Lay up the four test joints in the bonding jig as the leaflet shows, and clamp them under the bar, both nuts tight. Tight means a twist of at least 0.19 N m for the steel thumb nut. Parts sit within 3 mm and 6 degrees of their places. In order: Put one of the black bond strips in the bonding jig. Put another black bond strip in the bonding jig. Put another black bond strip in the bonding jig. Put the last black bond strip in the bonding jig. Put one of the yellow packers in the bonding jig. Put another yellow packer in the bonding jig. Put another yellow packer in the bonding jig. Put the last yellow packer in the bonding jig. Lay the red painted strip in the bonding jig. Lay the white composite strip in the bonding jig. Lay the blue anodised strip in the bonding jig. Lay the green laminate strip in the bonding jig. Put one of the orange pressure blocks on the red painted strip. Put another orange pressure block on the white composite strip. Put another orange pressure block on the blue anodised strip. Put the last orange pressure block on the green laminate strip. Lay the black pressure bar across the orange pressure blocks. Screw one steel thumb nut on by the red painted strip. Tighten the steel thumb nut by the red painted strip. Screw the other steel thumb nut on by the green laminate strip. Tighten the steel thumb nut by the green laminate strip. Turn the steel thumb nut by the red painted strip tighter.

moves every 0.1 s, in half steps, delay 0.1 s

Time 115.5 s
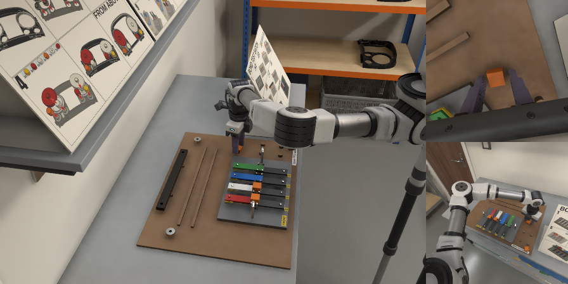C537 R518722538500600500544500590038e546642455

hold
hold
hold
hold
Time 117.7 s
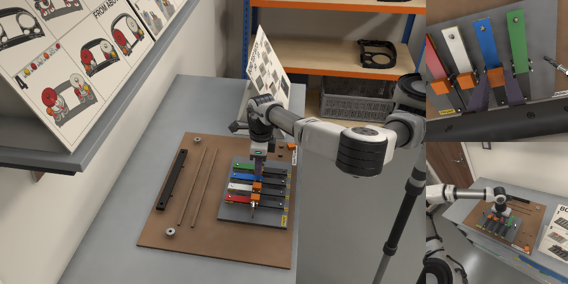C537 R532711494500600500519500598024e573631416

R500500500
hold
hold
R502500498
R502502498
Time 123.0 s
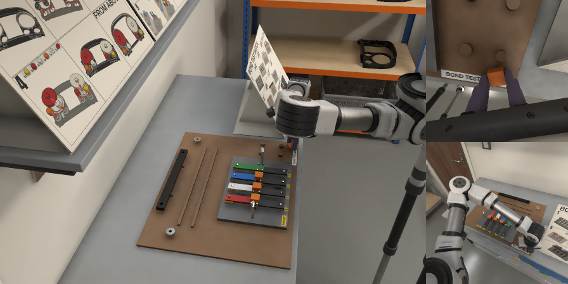C537 R565722540500600500478500598025e547635456

hold
R498484500
R498466500
R493440493500502500500
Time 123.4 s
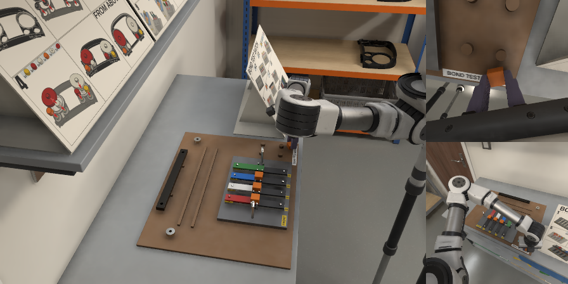C537 R565720540500600500478500598024e548634456

R487424483500506500500
R473422470500514500500
R456432457500520500500
R443450443500522498500
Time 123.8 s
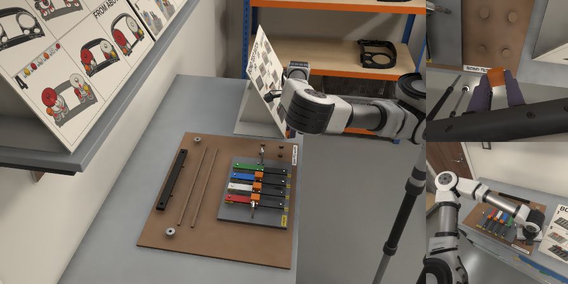C537 R561705535499600500486500599024e552627449

R434468433500524498500e534512425
R430488426500526500500
R429504422500524500500
R433512423500524500500
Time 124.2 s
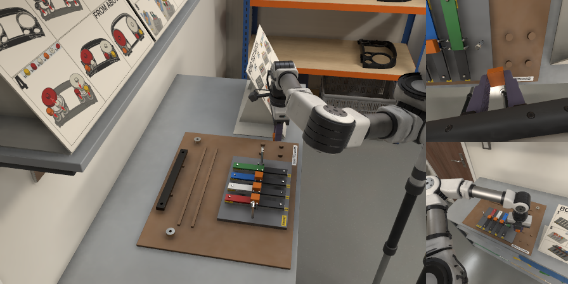C537 R547699521500600501504499600024e560628434

R440518427498524502500
R455538444498518502500
R469554462500510500500
R483552483500506500500
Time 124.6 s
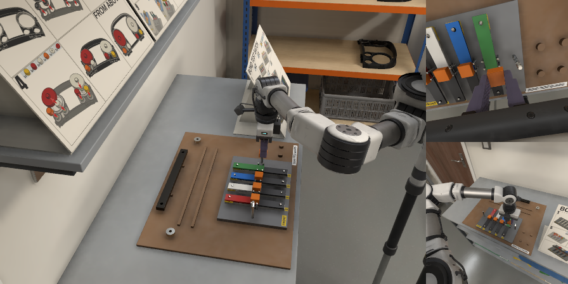C537 R536706507500600500518500598024e566634423

R493538493
R500520498
hold
hold
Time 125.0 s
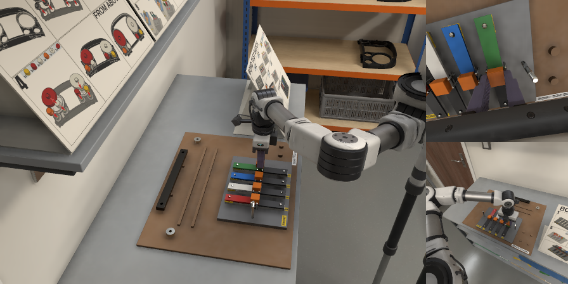C537 R534712505500600500520500598024e566638422

hold
R500502500
R500508500
R502510502
R502510500
R502510500
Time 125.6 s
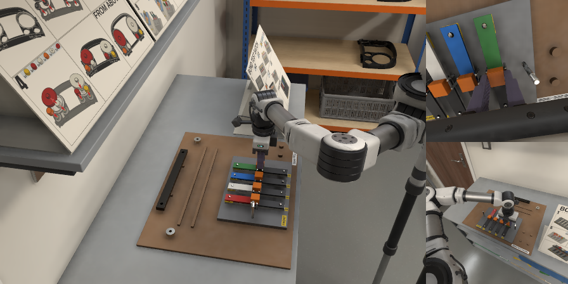C537 R534714505500600500520500598024e566639422

hold
hold
R500504500500500500514
hold
hold
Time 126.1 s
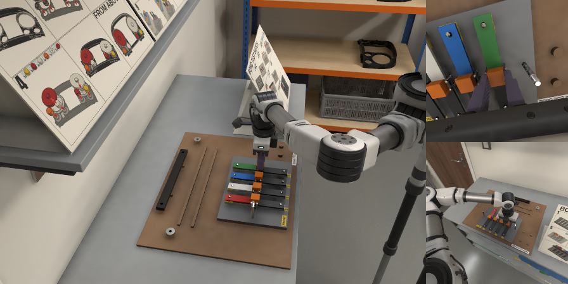C537 R535715505500600500520500598024e565639422

hold
hold
hold
R498496500
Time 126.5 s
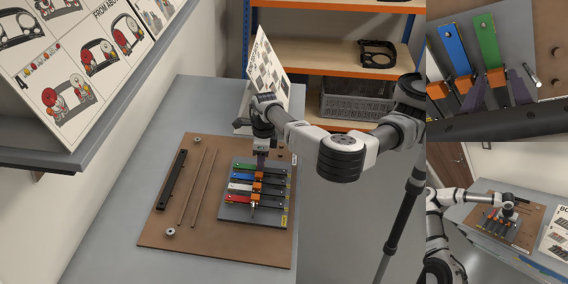C537 R535715505500600500520500598038e565639422

R492486501
R482476501500496500500
R458476497500486500500
R435480495500474500500
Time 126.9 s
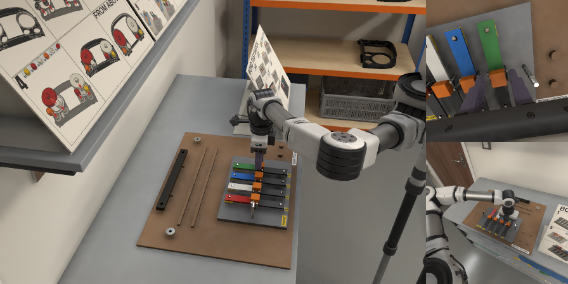C537 R532712505500600500517500598038e565638422

R423484494500458500500
R419488493500446500500
R419494495500442500500
R421498496500442500500
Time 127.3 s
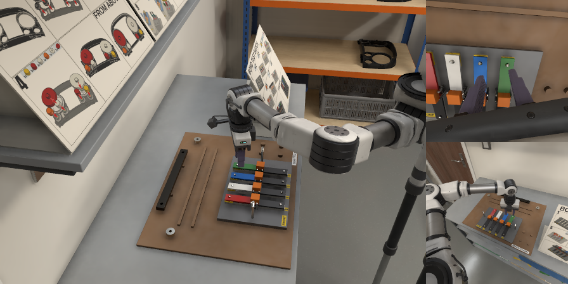C537 R515709504500600500485500599038e562637426

R423500496500442502500e478510528
R425500494500442502500
R423500494500444500500
R421502494500444500500
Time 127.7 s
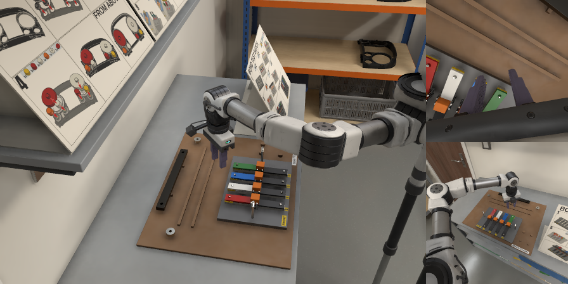C537 R499709503500600500445500583038e557639433

R421504494498442502500
R421502494498442502500
R423502496500442502500
R425506494500444502500
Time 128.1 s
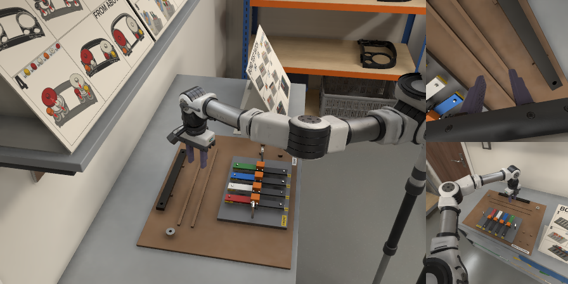C537 R482709501500600500415500553038e551640442

R423512494500450500500
R423516496500460500500
R444522499498476502500
R468524499
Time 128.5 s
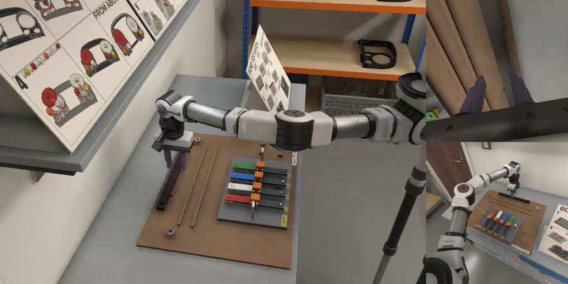C537 R466712500501600500402501521038e546645456

R486516499
hold
hold
hold
R500514498
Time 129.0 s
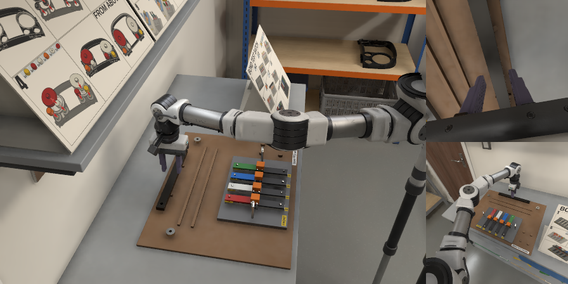C537 R463714500500600500402500520038e544648460

R502530498
R502534498
R502528498
R502520500
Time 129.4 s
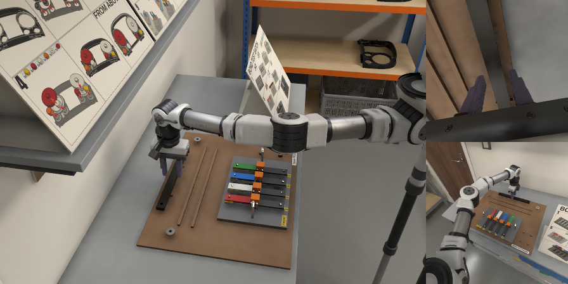C537 R464719500500600500402500520038e544650460

R500510500
hold
R500500500
R500500502502500500477
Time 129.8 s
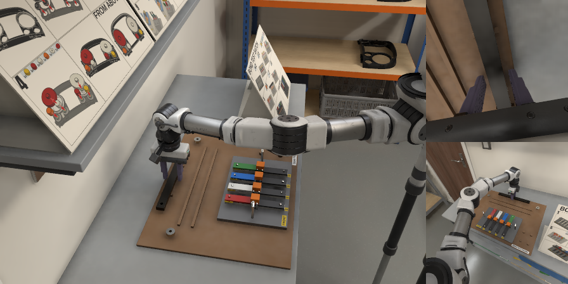C537 R464722500500600500402500520038e544651460

R500500500
R500500500500500500500
hold
hold
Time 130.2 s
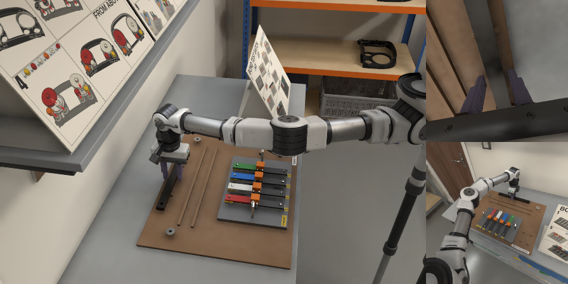C537 R464722500500600500402500520030e544651459

R500500500
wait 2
R502484500
R506466500
R514440497
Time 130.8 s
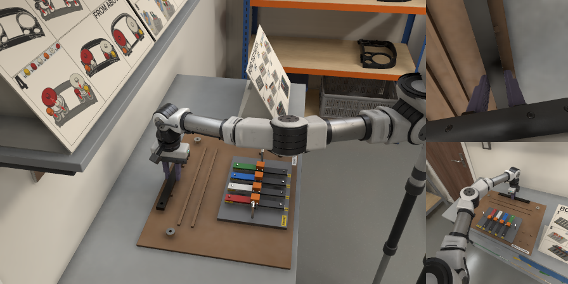C537 R464721500500600500402500520025e544651459

R528426496
R553426488
R577438482
R593458478
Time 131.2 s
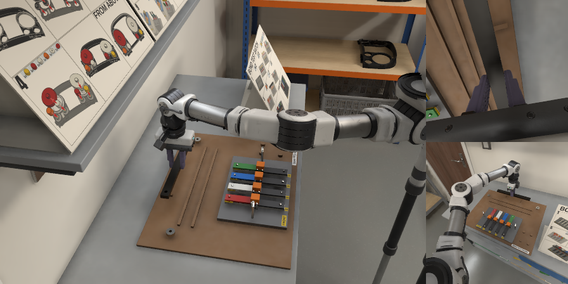C537 R470707499499600500402499520025e547642451

R599476480
R603486479
R604490477
R603494479e553480435
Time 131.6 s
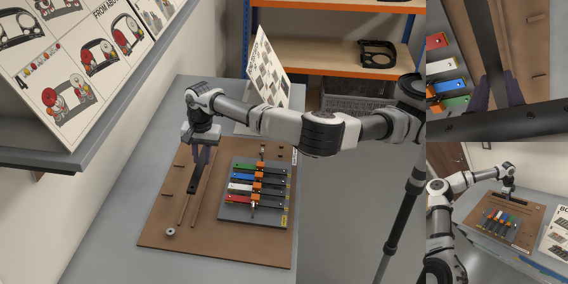C537 R491701494499600500402499520025e558633434

R603498481
R601502482
R599504482
R591506482
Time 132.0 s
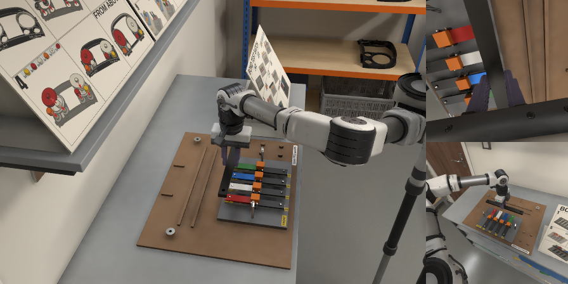C537 R512701490499600500402499520025e570628421

R579508483
R553514490
R530514494
R512510499
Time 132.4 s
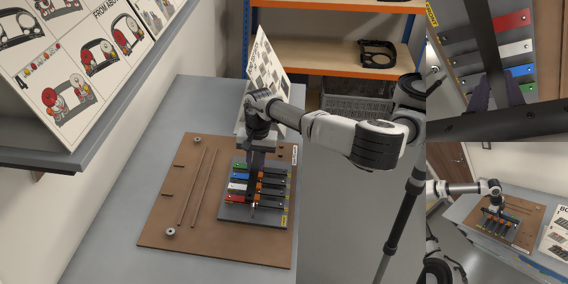C537 R529703487499600500402499520025e579625414

R504502500
hold
hold
R500500500
R500504498500498500500
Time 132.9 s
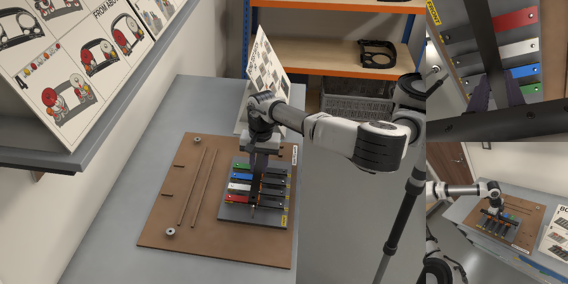C537 R530704487500600500402500520025e580626413

R500506498
R500508500
R500508500
hold
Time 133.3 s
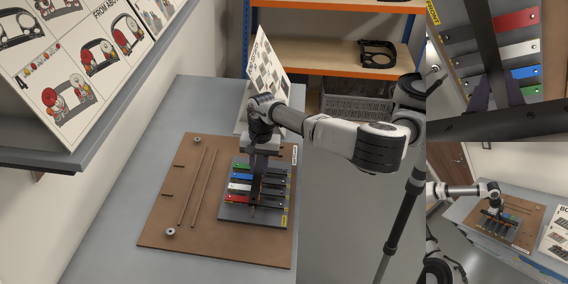C537 R530705486500600500402500519025e580626413

hold
hold
R500500500
R500506500500502500500
R502510500
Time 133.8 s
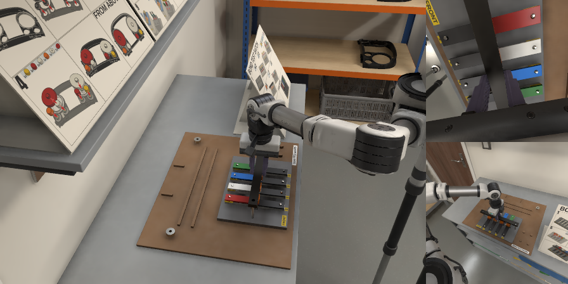C537 R530706486500600500402500519025e579627413

R502510500
R500508500
R500508500
R500510500
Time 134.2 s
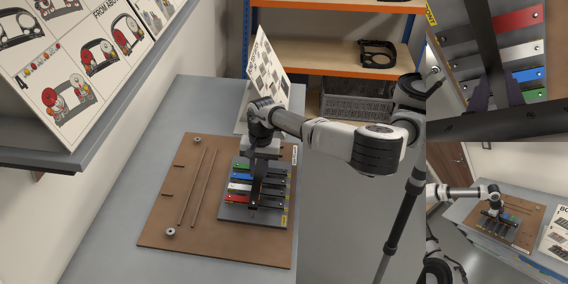C537 R530709486500600500402500520025e579628413

R500510502
R500508502
R500508500
R500510498
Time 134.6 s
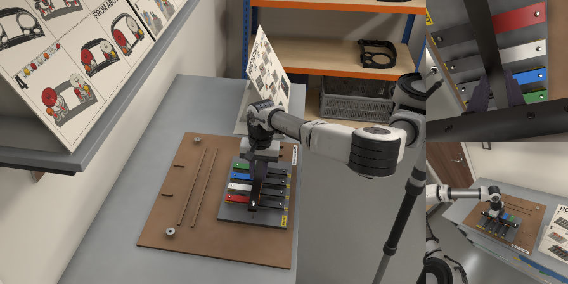C537 R530711487500600500402500520025e578629413

R500510500
R500508500
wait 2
R498502500500500500514
hold
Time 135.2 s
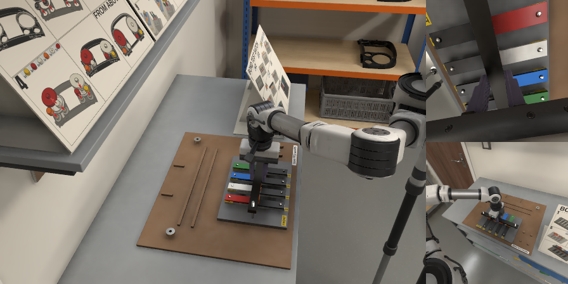C537 R530712486500600500402500520025e578629413

hold
R500502500
hold
R500500500
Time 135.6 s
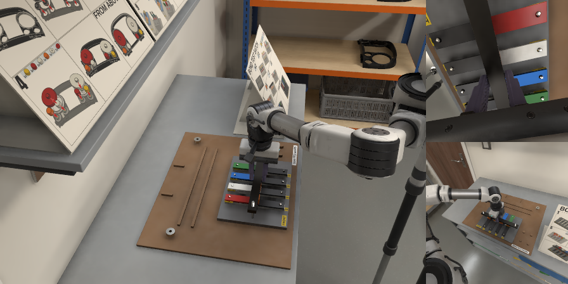C537 R530712487500600500402500520034e578629414

R500492500
R500480502
R492474495
R472472480
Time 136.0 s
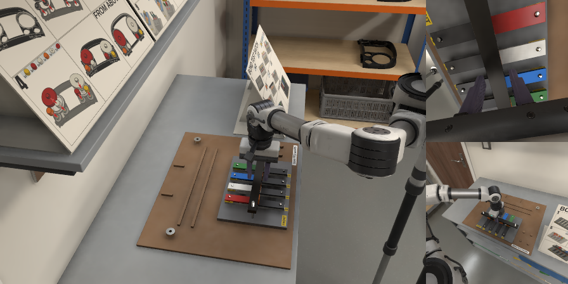C537 R530710487499600500402499520039e578628414

R445476464
R419484448
R409492439
R407494438
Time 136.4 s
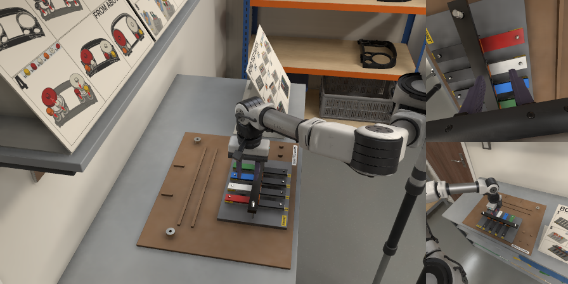C537 R520705480500600500402500520039e578628413

R409496437500498500500
R409500437
R407502440500500500500
R405502442
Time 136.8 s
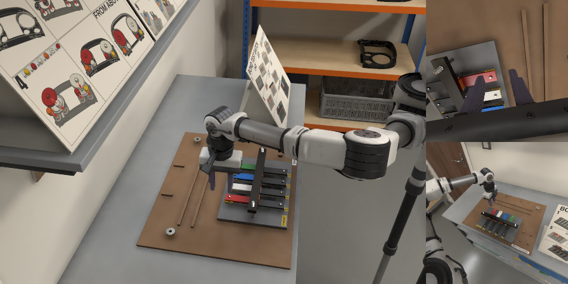C537 R500704466500600500402500519039e574632416

R405506440
R405518440
R407532441
R413544447
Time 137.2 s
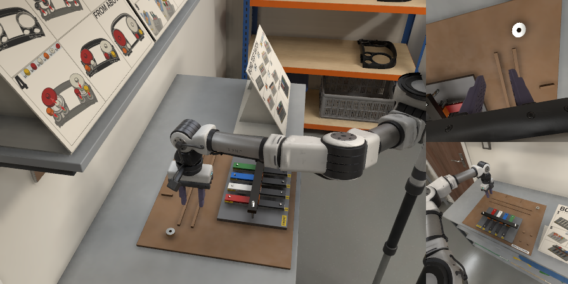C537 R480706453501600501402501520039e564639423

R436548459
R464546477
R485534489
hold
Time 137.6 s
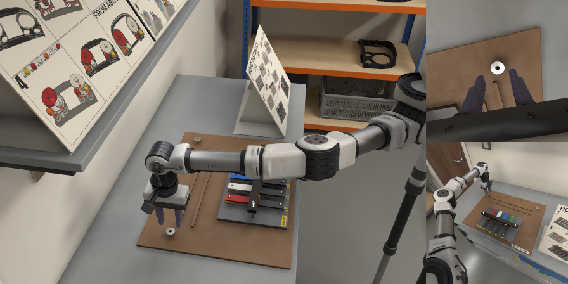C537 R466715444501600501402501520039e555648433

hold
R500500500
hold
R502508500
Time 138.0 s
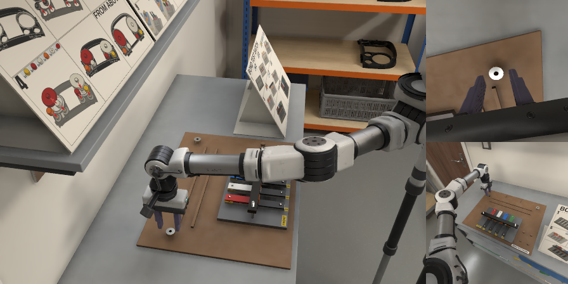C537 R466717444500600500402500520039e555649433

R506522500
R506530500
R500528500
R496522502
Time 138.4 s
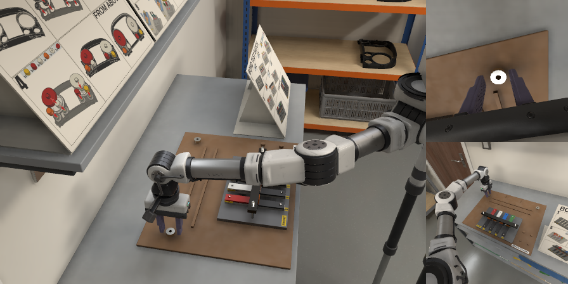C537 R467722444500600501402500520039e556651432

R498514502
R500508500
hold
hold
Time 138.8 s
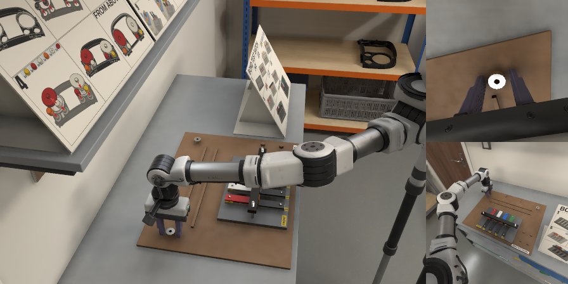C537 R466724444500600500402500520039e555653433

R500500500500498500476
hold
R500500500500500500500
hold
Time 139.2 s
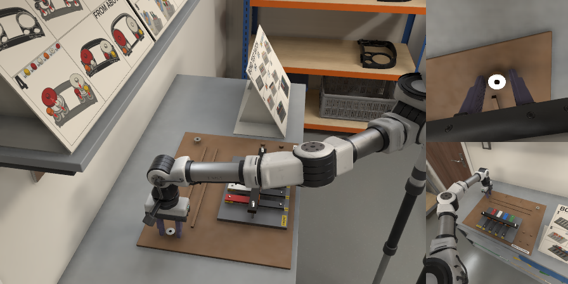C537 R466724444500600500402500519039e555653433

hold
hold
hold
hold
hold
R500500500500500500490
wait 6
R500482500
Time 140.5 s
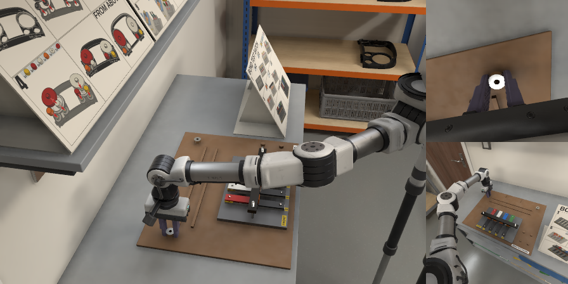C537 R466724444500600500402500519023e555653433

R504460502
R516434503500496500500
R533418505500492500500
R557418509500484500500
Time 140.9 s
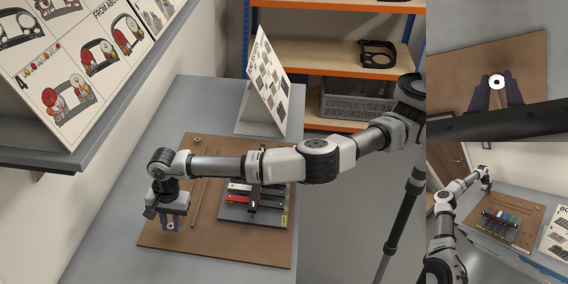C537 R468717444500600500402500518023e557648431

R578430516500474500500
R592448518500468498500
R600466520502466498500
R604486521502466498500e570466448
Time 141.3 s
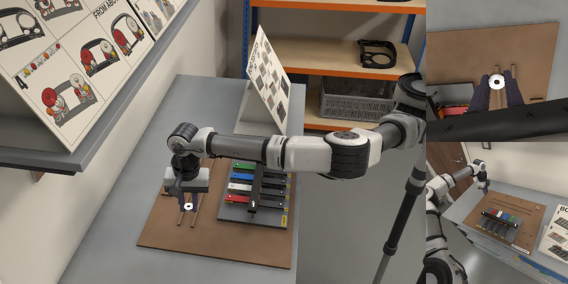C537 R483702447499600499400499501023e569635420

R604498525502466498500e566474454
R602504526502468498500
R602506526502468498500
R596508522502472498500
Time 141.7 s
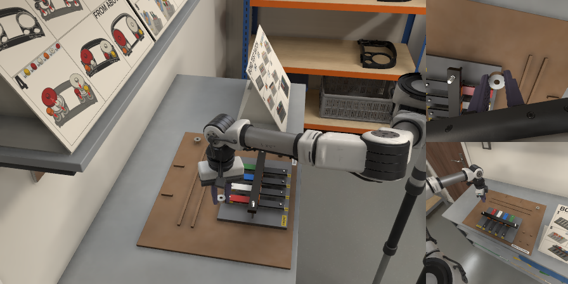C537 R505700452499600500403499477023e583628410

R586510517500480500500
R561514511500488500500
R535516507
R514512503
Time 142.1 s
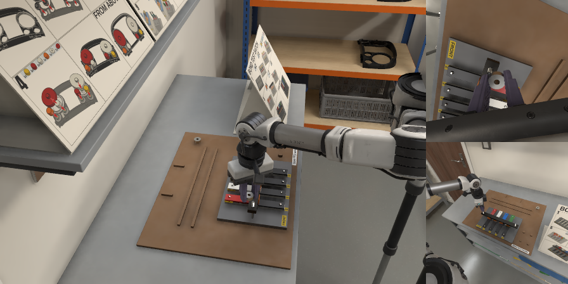C537 R522702456499600500407499462023e594623405

hold
hold
hold
R502500500
R504500498
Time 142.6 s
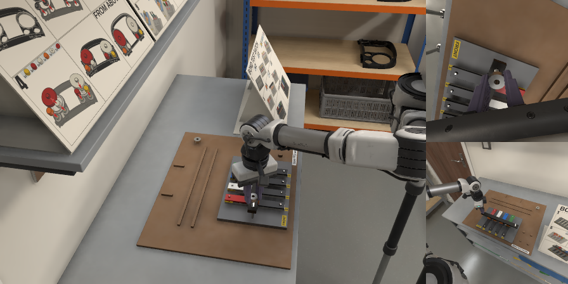C537 R524704456500600500408500462023e595623405

R504502498
R502506498
R500510500
R498512500
